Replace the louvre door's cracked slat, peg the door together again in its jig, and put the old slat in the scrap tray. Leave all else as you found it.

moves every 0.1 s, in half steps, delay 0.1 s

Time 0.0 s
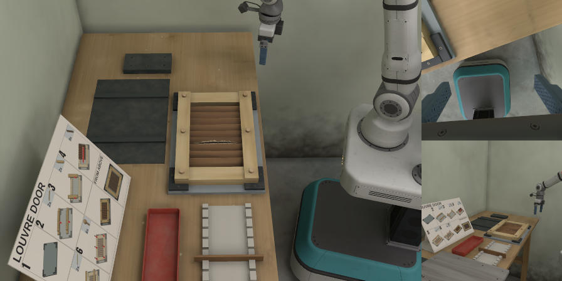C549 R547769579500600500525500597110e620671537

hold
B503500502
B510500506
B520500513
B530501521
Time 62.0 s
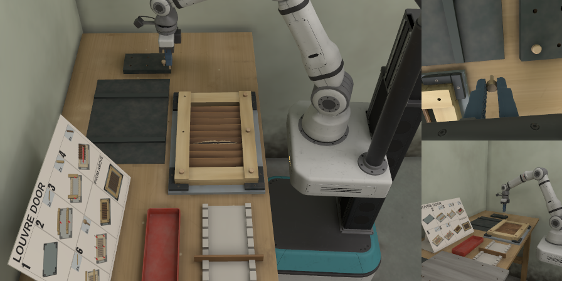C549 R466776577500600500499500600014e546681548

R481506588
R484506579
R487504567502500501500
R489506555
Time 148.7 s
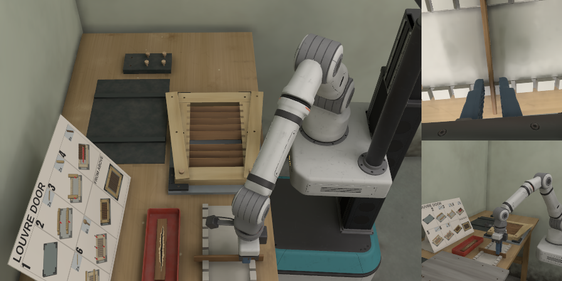C549 R523794405500600501500499600019e563690476

hold
hold
R500498500500500500493
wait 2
R500500500500500500496
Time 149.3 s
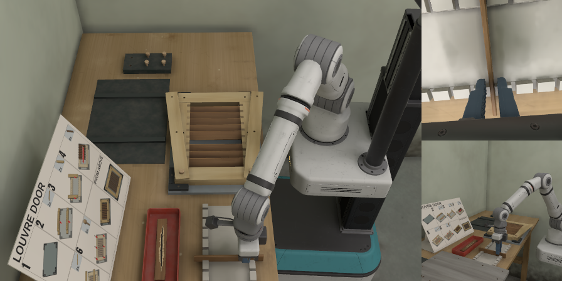C549 R523794405500600501500499600012e563690476

hold
R500500500500500500497
hold
hold
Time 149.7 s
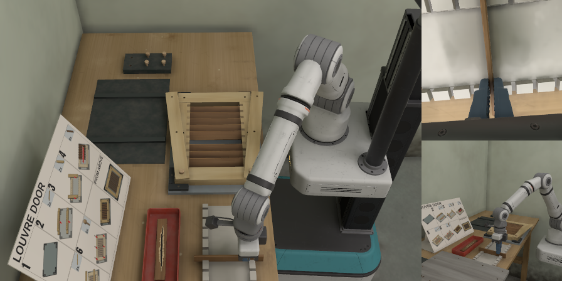C549 R523794405500600501500499600005e563690476

R500500500500500500504
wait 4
R499496502
R501490502
R499482502
R500476500
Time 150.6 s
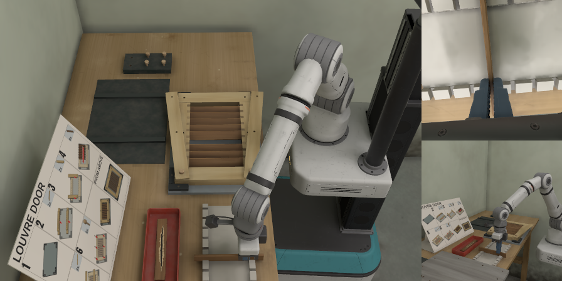C549 R523793405500600500499500600005e563689476

R498472499
R498470499
R498464499
R498458499
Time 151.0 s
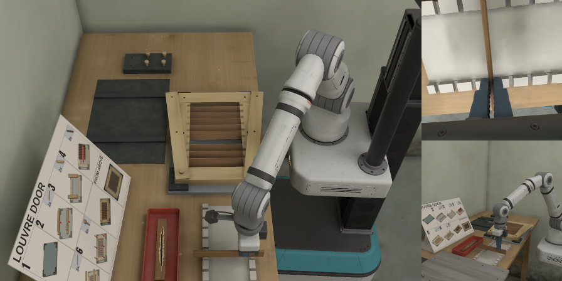C549 R523787405500600501500499600005e564688477

R501452504
R501450513
R498458531494500500500
R495470546489500501500
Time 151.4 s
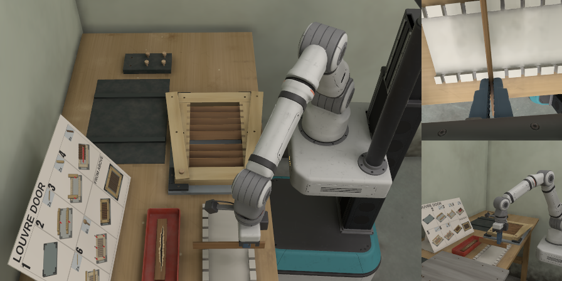C549 R523778407500600500500500600005e565685481

R495486569484500500500
R495496586484500500500
R494500596481500501500
R493496598481500501500
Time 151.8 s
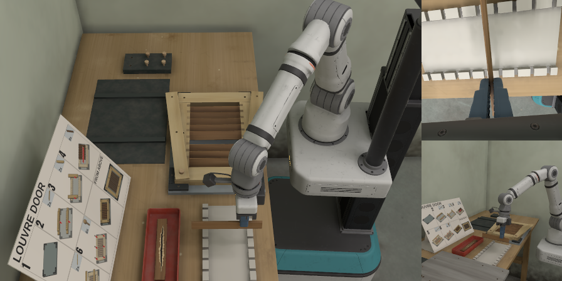C549 R522775421500599489500511599005e569678494

R495494598479500500500
R493496600480500498500
R492500602482500499500
R490502601481500501500
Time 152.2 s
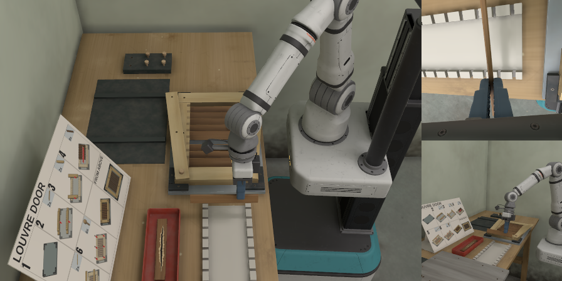C549 R520775441500597474500526597005e575671511

R492500602481500501500
R496496603481500501500
R496494603482500499500
R495496600482500499500
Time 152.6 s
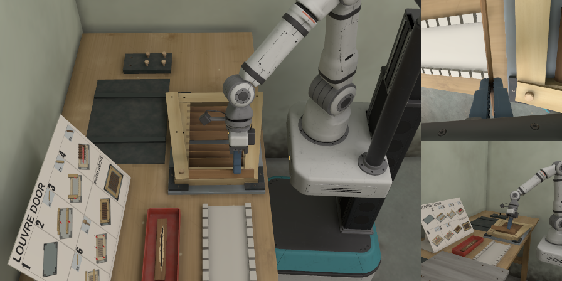C549 R519775462500592461499539592005e583668523

R488498601481500501500
R488498601481500501500
R490500603482500499500
R492506602482498499500
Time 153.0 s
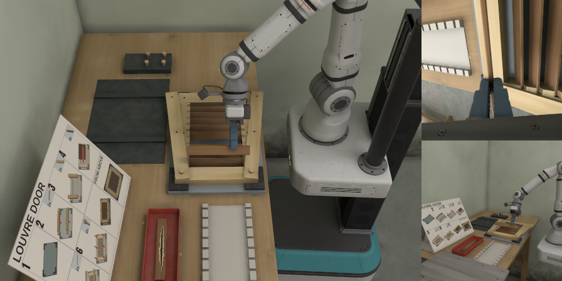C549 R517774482499585448500552585005e589667529

R495510598484498500500
R496512595484500500500
R498512587485500500500
R495512577486500498500
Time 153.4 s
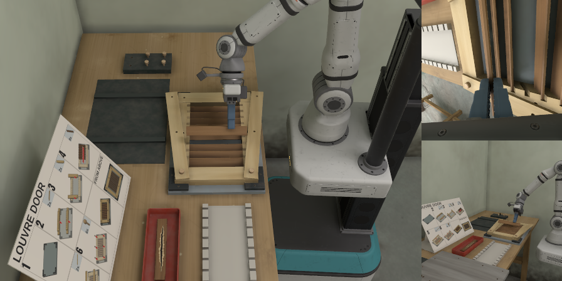C549 R516776502499578438500562578005e586668531

R494510565490498499500
R498508551490498499500
R501508534492500500500
R501508519494500498500
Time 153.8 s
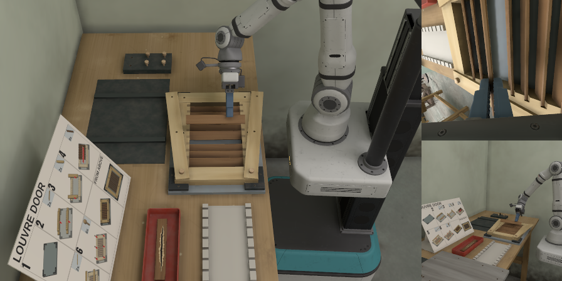C549 R515777514500573431499569573005e579669535

R500510508
R499508504498500499500
R500506500
R502506499
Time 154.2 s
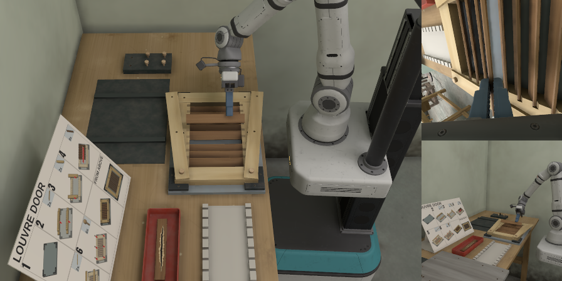C549 R515779516500571430500570571005e575669537

R502508494
R502510494
R500512492
R501512488
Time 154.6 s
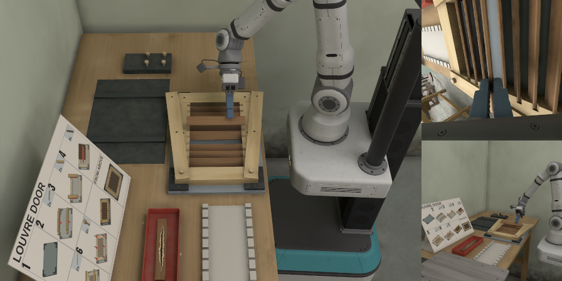C549 R516781515500571429500571571005e574670537

R502512486
R502512484
R501512488
R499512489
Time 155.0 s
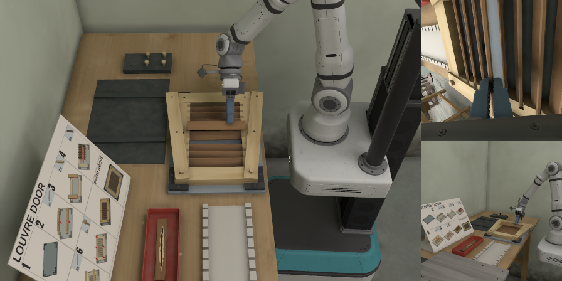C549 R516784512500571430500570571005e572670537

hold
hold
hold
R500500500
R499502498
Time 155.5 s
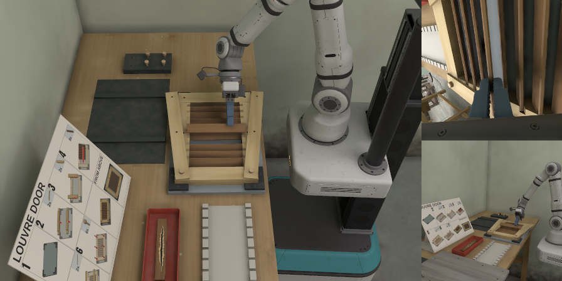C549 R516785511500571430500570571005e571670537

R499504498
hold
R501502498
hold
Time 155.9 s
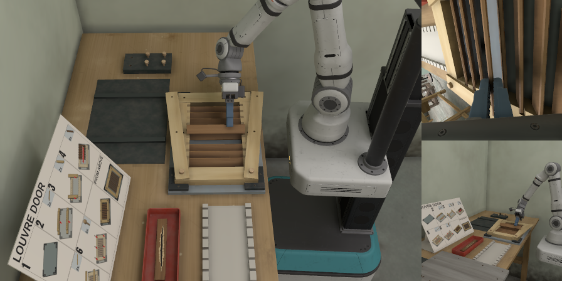C549 R516785511500571430500570571005e570670537

hold
hold
R498502499
R498502499500498500500
R499502498
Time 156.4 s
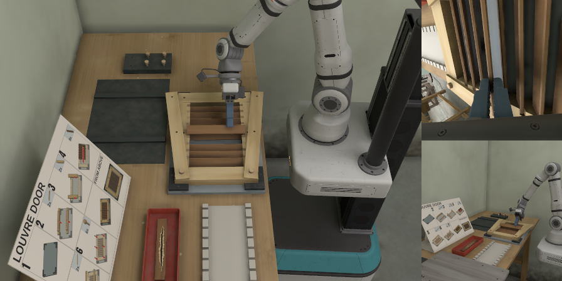C549 R515786510500571430500570571005e570670537

R499502496
R501504496
R501504498
R501502498
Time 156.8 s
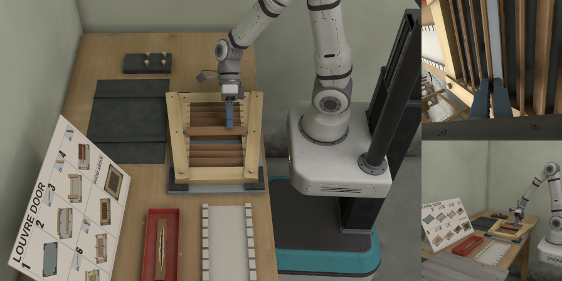C549 R515786510500571430499570571005e569671537

R499502498
R499504496
R501504496
R501504496
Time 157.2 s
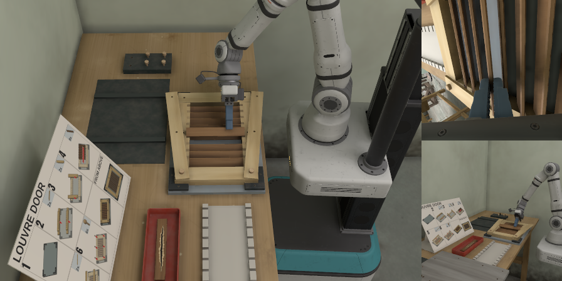C549 R515787509500571430499570571005e569671537

hold
R501502498
R501502496
R501502496
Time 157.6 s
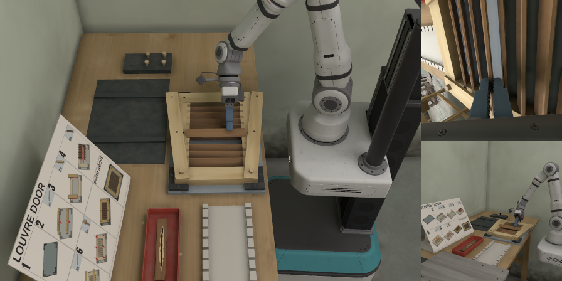C549 R515788509500571429499571571005e568671537

R499502498
hold
R500500500
hold
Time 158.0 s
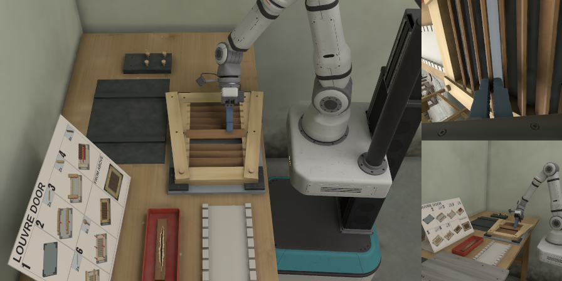C549 R515788508500571430499570571005e568671537

hold
R500500500
R501502498
R499504496
R500506494
R500506494
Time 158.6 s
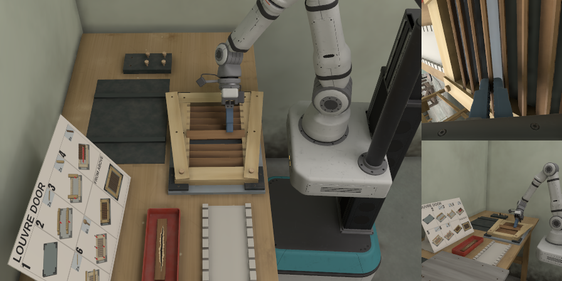C549 R515789507500571430499570571005e567671537

R502506494
R500504494
R500504494
R500504494
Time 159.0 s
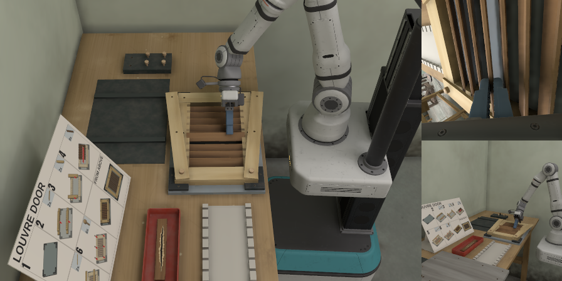C549 R515790506500571430499570571005e566671537

R502506494
R502506494
R500508494
R500508494
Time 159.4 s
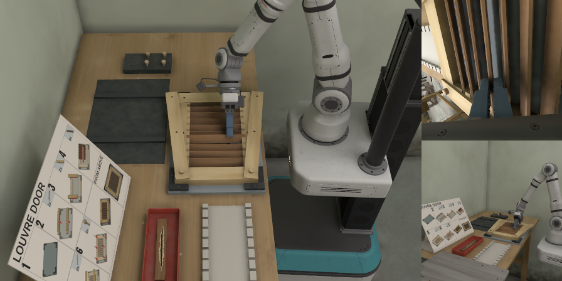C549 R515791505500571430499570571005e565672536

R502508494
R501506496
R501504496
hold
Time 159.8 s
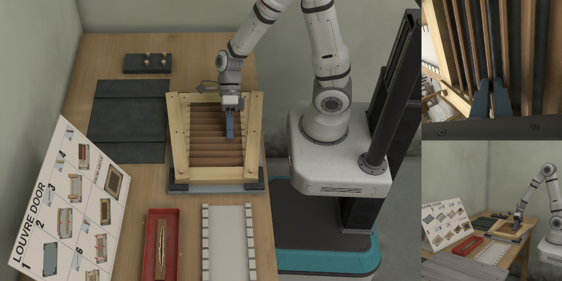C549 R516792504500571429499571571005e564672536

hold
hold
R500500500500500500515
R500500500500500500505
hold
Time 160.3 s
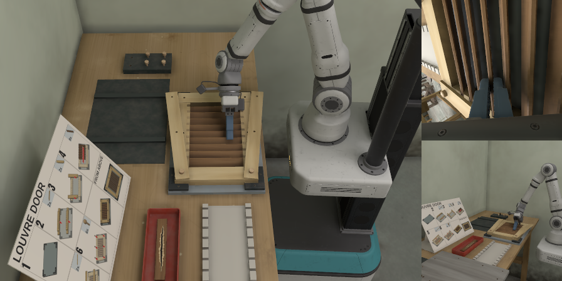C549 R516792504500571429499571571006e564672536

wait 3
R499496504
R500492508
R499490510
R502490509
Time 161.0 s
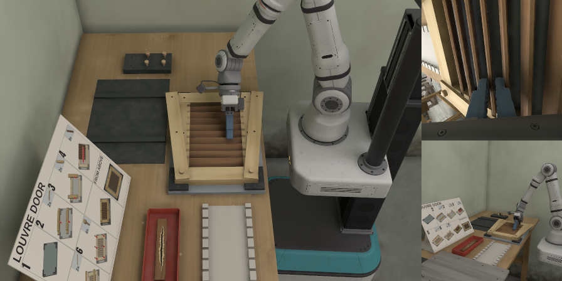C549 R515792504500571429499571571010e564672536

R502492509
R501494511
R499492510
R497492510
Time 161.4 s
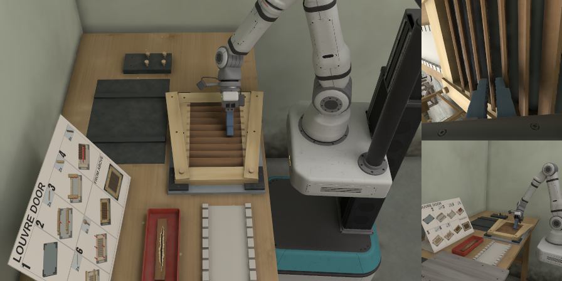C549 R516790506500571429499571571010e566672537

R499490510
R500490508
R500488508
R500490508
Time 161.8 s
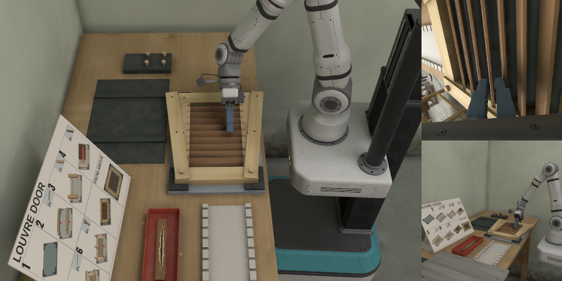C549 R515788508500571429499571571010e567671537

R500490508
R500492508
R500494506
hold
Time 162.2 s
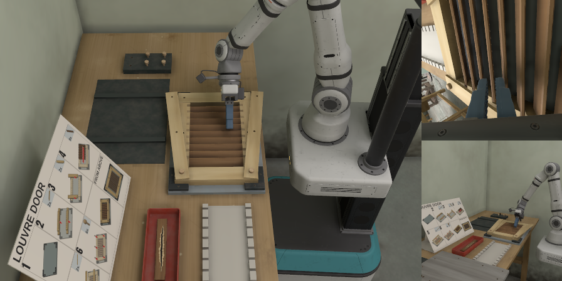C549 R515786510500571429499571571010e569671537

hold
hold
R499496502
R500490506
R499482512
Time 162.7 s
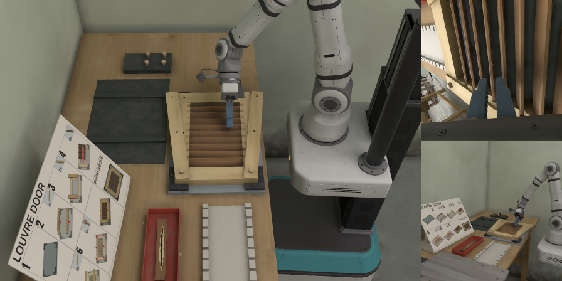C549 R515786510500571429499571571010e570671537

R500476516500500500497
R503472519
R506470522502500499497
R514476525510500494500
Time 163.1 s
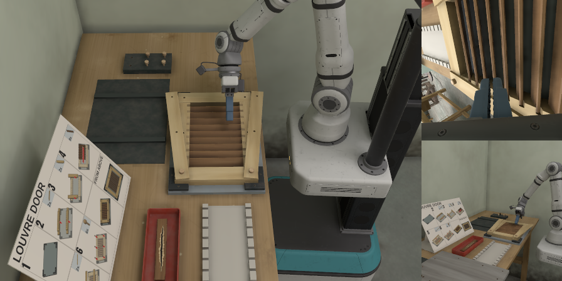C549 R516781514500571429499571571000e573670537

R520486524515498490500
R527492522521496485500
R531494523523496484500
R533494524524496482500
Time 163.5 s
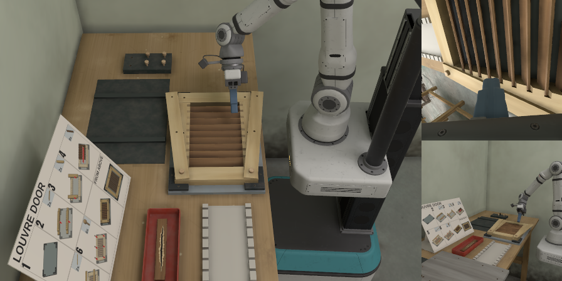C549 R520778519507578438503562578000e579668535

R536494527526496482500
R536494529526496480500
R538494529526496480500
R537496531526496480500
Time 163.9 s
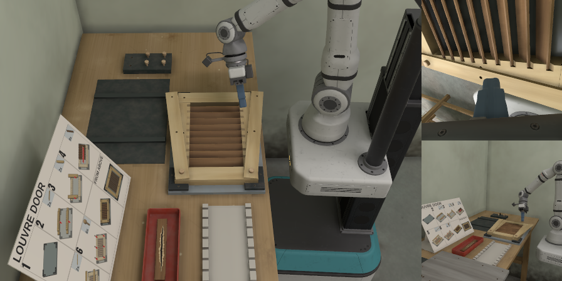C549 R527777524519586453508546588000e585668533

R536498533526494482500
R541502530526492482500
R544506529527490485500
R544510527527490487500
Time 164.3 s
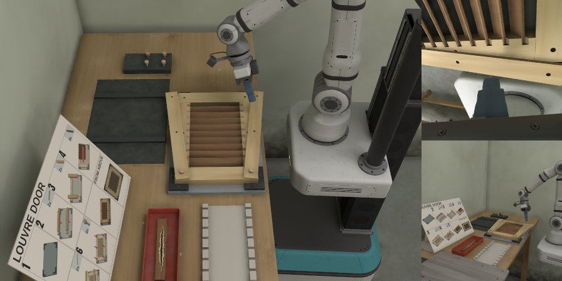C549 R535777531531590470509529595000e588667532

R543512525526490489500
R539512525524490488500
R535510522522490489500
R529510521519492491500
